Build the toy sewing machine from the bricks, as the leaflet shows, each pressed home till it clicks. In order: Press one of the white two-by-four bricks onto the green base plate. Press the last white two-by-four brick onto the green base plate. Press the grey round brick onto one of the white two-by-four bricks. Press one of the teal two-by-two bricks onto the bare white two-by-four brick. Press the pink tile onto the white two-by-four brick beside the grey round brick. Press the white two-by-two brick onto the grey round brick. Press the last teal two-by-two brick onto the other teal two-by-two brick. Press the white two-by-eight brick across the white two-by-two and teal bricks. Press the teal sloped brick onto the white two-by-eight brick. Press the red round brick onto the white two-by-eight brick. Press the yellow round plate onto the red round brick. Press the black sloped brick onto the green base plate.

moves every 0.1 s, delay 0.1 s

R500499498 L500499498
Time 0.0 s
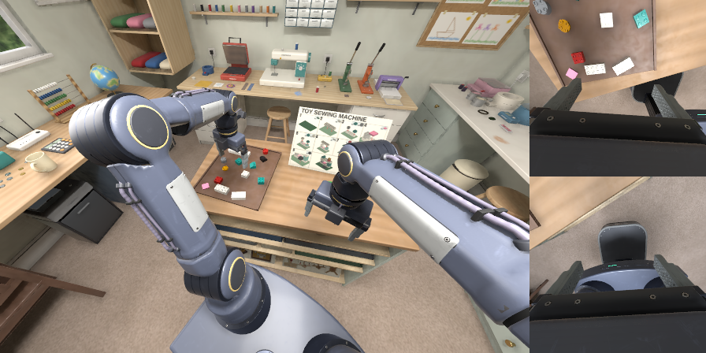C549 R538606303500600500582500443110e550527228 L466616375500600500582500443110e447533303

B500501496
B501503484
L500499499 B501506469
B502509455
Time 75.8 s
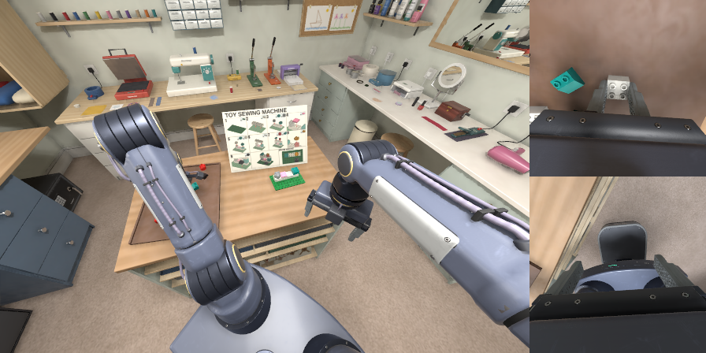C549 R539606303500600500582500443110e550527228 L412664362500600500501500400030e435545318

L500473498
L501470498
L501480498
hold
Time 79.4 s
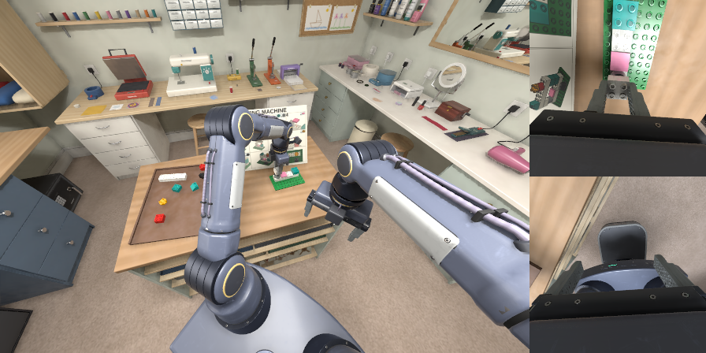C549 R538606303500600500582500443110e550527228 L512652396500600500531500405030e476554339

hold
L500500499
L499502498
L499504498
L499504499500499500500
L500502500500498500500
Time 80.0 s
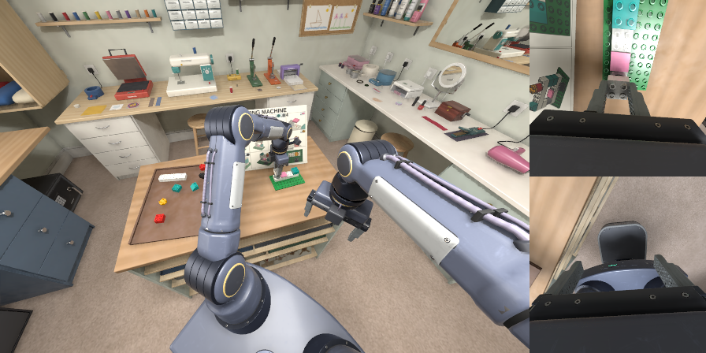C549 R538606303500600500582500443110e550527228 L512654396500600500531500405030e476554339

L500500499500501500500
L499500498500504500500
L499500497500501500500
L500500497500496500500
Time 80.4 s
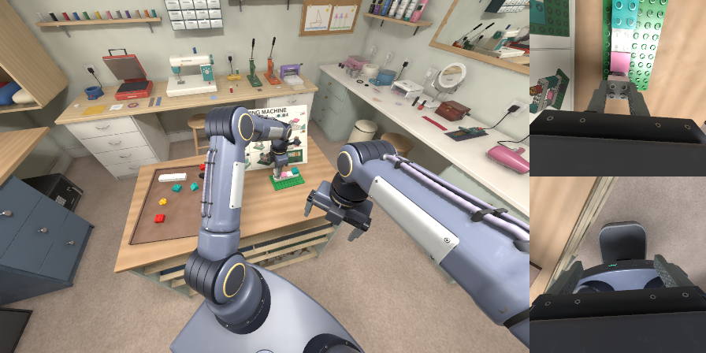C549 R538606303500600500582500443110e550527228 L512654396500600500529499404030e476555339

L501500498500499500500
L501500500500504500500
L501502500500502500500
L500505500501499500500
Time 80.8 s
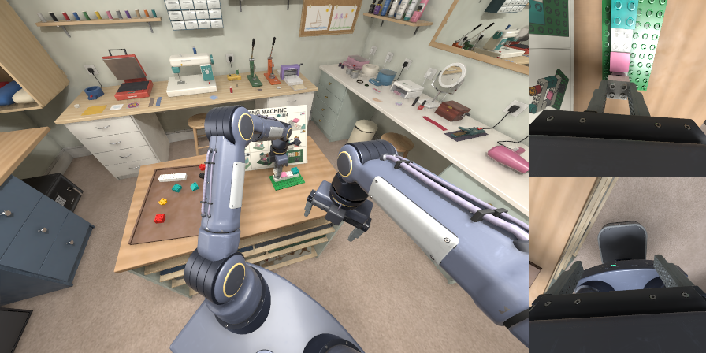C549 R538606303500600500582500443110e550527228 L512654396500600499529499404030e476555339

L499508499501498500500
L500511499
L500512499
hold
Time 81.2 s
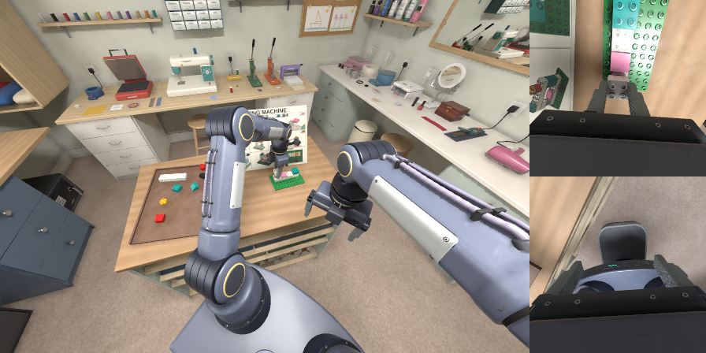C549 R538606303500600500582500443110e550527229 L512654397500600500531500405030e476555340

hold
L500504499
L500498499
L500497499
hold
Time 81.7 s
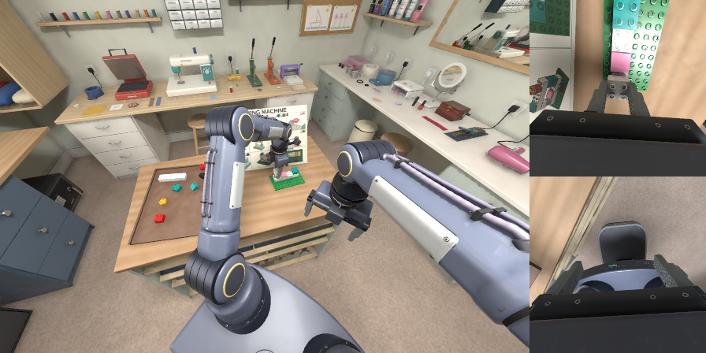C549 R538606303500600500582500443110e550527228 L512654396500600500531500405030e476555339

L500499499500502500500
L500501500
L500501499500499500500
L499500497500496500500
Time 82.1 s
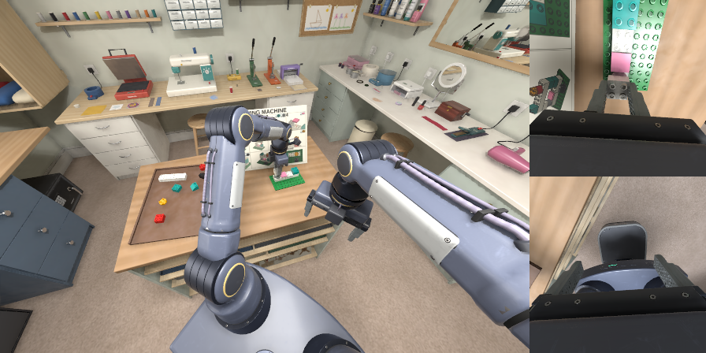C549 R538606303500600500582500443110e550527228 L512654396500600500530500405030e476555339

L500500496500499500500
L501500497500503500500
L501500498500501500500
L501500500500497500500
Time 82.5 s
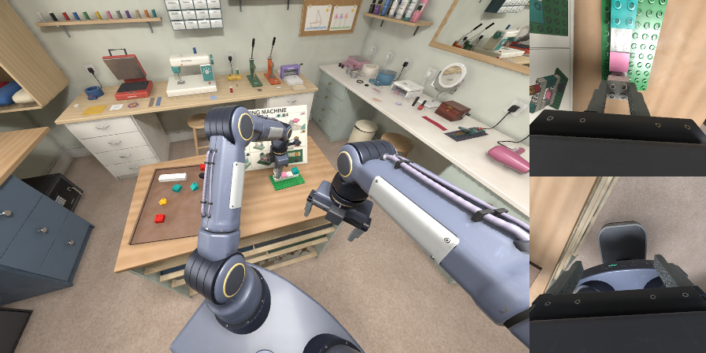C549 R538606303500600500582500443110e550527228 L512654395500600499530499405030e476555339

L500500500500499500500
L499500500501503500500
L499502499
L500504498500499500500
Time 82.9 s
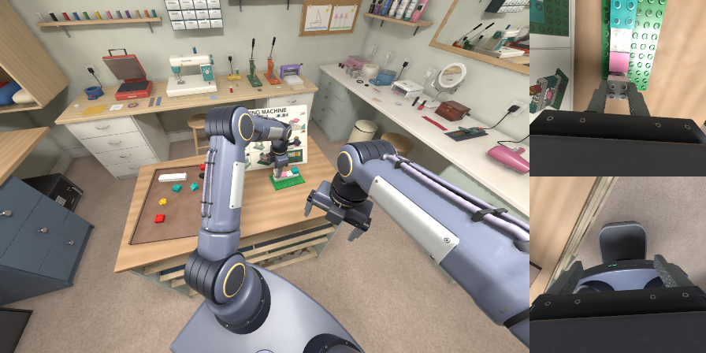C549 R538606303500600500582500443110e550527228 L512654396500600500530500405030e476555339

L500507498
L500510498
hold
hold
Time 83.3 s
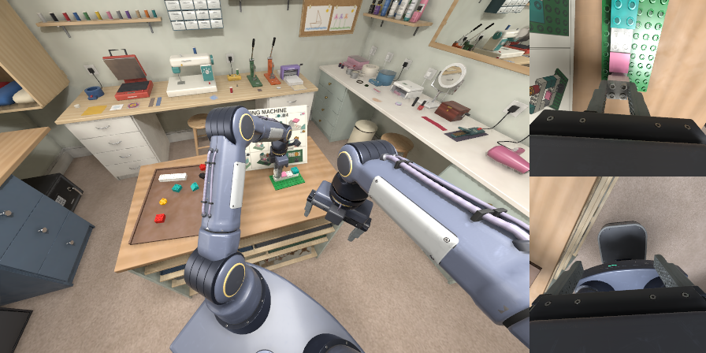C549 R538606303500600500582500443110e550527228 L512655396500600500531500405030e476555340

hold
L500504498
L500501498500500500515
L500500498
hold
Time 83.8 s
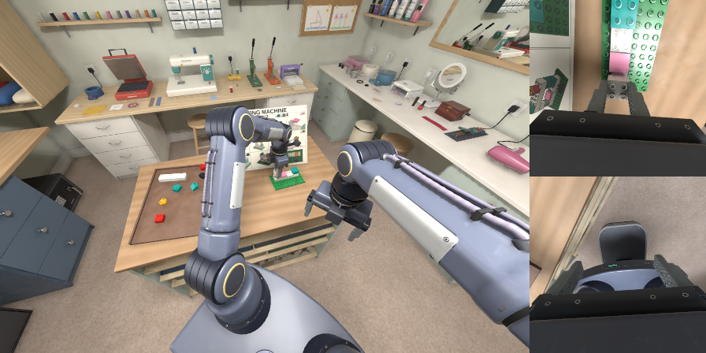C549 R538606303500600500582500443110e550527228 L512655396500600500531500405030e476555339

hold
hold
hold
L499489499
L496479498
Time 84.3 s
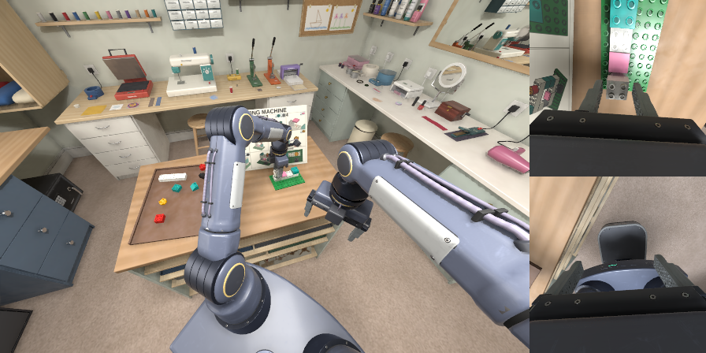C549 R538606303500600500582500443110e550527228 L512655396500600500531500405045e476555339

L482475496500497500500
L465478494500494500500
L453487493500492500500
L448496493500490500500
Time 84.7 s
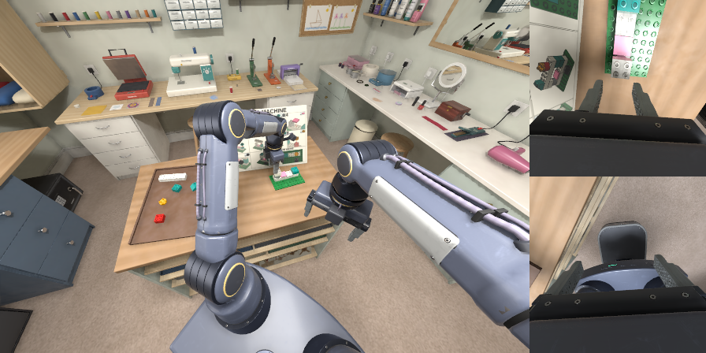C549 R538606303500600500582500443110e550527228 L504646394500600500535500406045e470549334

L445500492500488500500
L445502491499487500500
L445503490500486501500
L445503490500485501500
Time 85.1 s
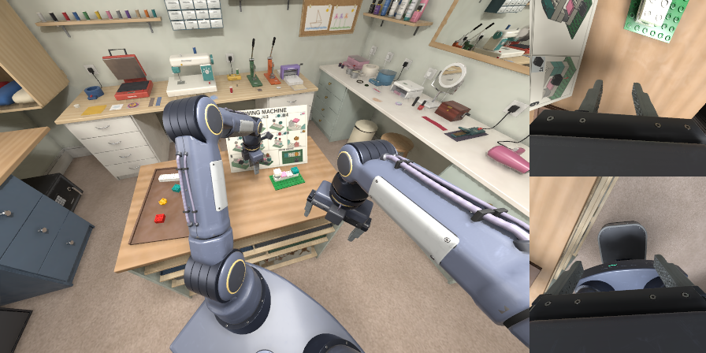C549 R538606303500600500582500443110e550527228 L481646392501600500551500414045e460545329

L446502490500486500500
L443503490500485500500
L444502490500485500500
L445501490500485501500
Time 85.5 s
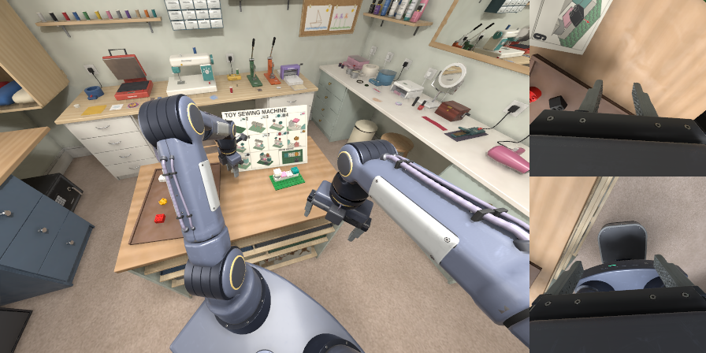C549 R538606303500600500582500443110e550527228 L457648388500600500568500427045e452543324

L448501490500485500500
L448502491500485500500
L446502491500485501500
L445503491500486501500
